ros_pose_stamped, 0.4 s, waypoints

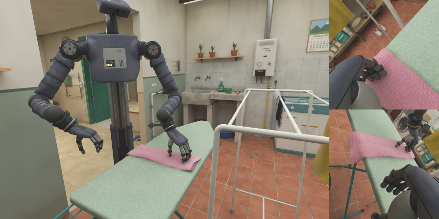R 378 -146 971, 1 8 -100, 0 100 8, 50, tips 15 14 124, 21 80 126, 4 79 126, -12 80 122, -28 82 109. L 451 250 900, 0 -1 -100, -87 -50 0, 71, tips 16 0 124, 21 -88 126, 4 -86 125, -13 -90 122, -28 -91 109. Camera 1171 -4 1323, -94 26 -23, 27 96 -3
right_pose: {position: {x: 0.3777, y: -0.1456, z: 0.9715}, orientation: {x: -0.001, y: 0.999, z: 0.042, w: 0.004}}
right_gripper: {position: 0.0500}
right_thumb: {thumb_x: 0.0148, thumb_y: 0.0143, thumb_z: 0.1244}
right_index: {index_x: 0.0210, index_y: 0.0796, index_z: 0.1256}
right_middle: {middle_x: 0.0040, middle_y: 0.0791, middle_z: 0.1256}
right_ring: {ring_x: -0.0123, ring_y: 0.0797, ring_z: 0.1220}
right_little: {little_x: -0.0278, little_y: 0.0820, little_z: 0.1092}
left_pose: {position: {x: 0.4505, y: 0.2495, z: 0.8999}, orientation: {x: 0.865, y: -0.502, z: 0.002, w: 0.002}}
left_gripper: {position: 0.0714}
left_thumb: {thumb_x: 0.0155, thumb_y: -0.0004, thumb_z: 0.1242}
left_index: {index_x: 0.0214, index_y: -0.0876, index_z: 0.1257}
left_middle: {middle_x: 0.0042, middle_y: -0.0861, middle_z: 0.1250}
left_ring: {ring_x: -0.0127, ring_y: -0.0901, ring_z: 0.1218}
left_little: {little_x: -0.0276, little_y: -0.0913, little_z: 0.1085}

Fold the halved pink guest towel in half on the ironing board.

right_pose: {position: {x: 0.3788, y: -0.1447, z: 0.9713}, orientation: {x: -0.001, y: 0.999, z: 0.042, w: 0.003}}
right_gripper: {position: 0.0493}
right_thumb: {thumb_x: 0.0150, thumb_y: 0.0140, thumb_z: 0.1243}
right_index: {index_x: 0.0211, index_y: 0.0801, index_z: 0.1255}
right_middle: {middle_x: 0.0040, middle_y: 0.0786, middle_z: 0.1252}
right_ring: {ring_x: -0.0123, ring_y: 0.0798, ring_z: 0.1219}
right_little: {little_x: -0.0286, little_y: 0.0815, little_z: 0.1096}
left_pose: {position: {x: 0.4597, y: 0.2601, z: 0.8979}, orientation: {x: 0.865, y: -0.501, z: 0.002, w: 0.000}}
left_gripper: {position: 0.0684}
left_thumb: {thumb_x: 0.0154, thumb_y: -0.0060, thumb_z: 0.1250}
left_index: {index_x: 0.0217, index_y: -0.0897, index_z: 0.1258}
left_middle: {middle_x: 0.0033, middle_y: -0.0888, middle_z: 0.1253}
left_ring: {ring_x: -0.0127, ring_y: -0.0867, ring_z: 0.1218}
left_little: {little_x: -0.0276, little_y: -0.0884, little_z: 0.1090}
